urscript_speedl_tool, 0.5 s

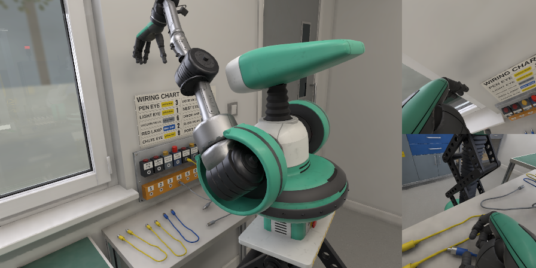R 242 641 1218, 47 88 -9, -26 4 -96, 13, tips 17 28 107, 18 67 108, 6 44 75, -10 40 66, -21 39 59. L -178 -24 982, -2 100 2, 79 3 -61, 96, tips 15 12 123, 21 -106 124, 4 -106 125, -13 -107 122, -28 -104 102. Base. Camera 666, -1 27 96, 100 5 0

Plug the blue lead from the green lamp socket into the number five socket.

speedl(in_tool([0.006, -0.007, 0.021, 0.03, 0.03, -0.17]), a=5) # right
rq_move(220) # right
set_thumb([0.000, 0.000, 0.000]) # right
set_index([0.000, 0.000, 0.000]) # right
set_middle([0.000, 0.000, 0.000]) # right
set_ring([0.000, 0.000, 0.000]) # right
set_little([0.000, 0.000, 0.000]) # right
speedl(in_tool([0.000, 0.000, 0.000, 0.00, 0.00, 0.00]), a=5) # left
rq_move(0) # left
set_thumb([0.000, 0.000, 0.000]) # left
set_index([0.000, 0.000, 0.000]) # left
set_middle([0.000, 0.000, 0.000]) # left
set_ring([0.000, 0.000, 0.000]) # left
set_little([0.000, 0.000, 0.000]) # left
set_base([0.000, 0.000, 0.000])
